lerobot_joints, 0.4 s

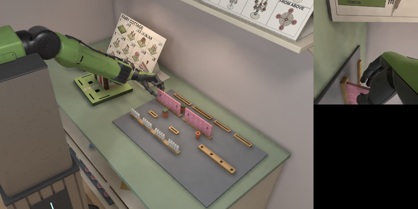R joints -12 52 62 -94 52, 116 -684 884, -86 -9 -50, 11 -99 0, 25, tips 15 26 125, 24 67 126, 7 67 125, -10 40 66. Torso joints 808. Base. Camera -907 53 1859, 62 -45 -64, -57 -82 1
{"j1.pos": -12.1, "j2.pos": 52.1, "j3.pos": 61.8, "j4.pos": -93.6, "j5.pos": 51.6, "grip.pos": 27, "thumb_x.pos": 15.3, "thumb_y.pos": 26.4, "thumb_z.pos": 124.9, "index_x.pos": 23.6, "index_y.pos": 66.9, "index_z.pos": 126.1, "middle_x.pos": 6.7, "middle_y.pos": 67.0, "middle_z.pos": 125.5, "ring_x.pos": -10.3, "ring_y.pos": 40.3, "ring_z.pos": 65.6, "t1.pos": 807.9, "forward.pos": 0.0, "left.pos": 0.0, "turn_left.pos": 0.0}

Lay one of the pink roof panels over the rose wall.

{"j1.pos": -12.1, "j2.pos": 52.0, "j3.pos": 61.8, "j4.pos": -93.6, "j5.pos": 51.6, "grip.pos": 5, "thumb_x.pos": 15.4, "thumb_y.pos": 36.9, "thumb_z.pos": 123.9, "index_x.pos": 23.7, "index_y.pos": 53.8, "index_z.pos": 125.3, "middle_x.pos": 6.7, "middle_y.pos": 57.3, "middle_z.pos": 124.6, "ring_x.pos": -10.3, "ring_y.pos": 40.1, "ring_z.pos": 64.9, "t1.pos": 807.8, "forward.pos": 0.0, "left.pos": 0.0, "turn_left.pos": 0.0}
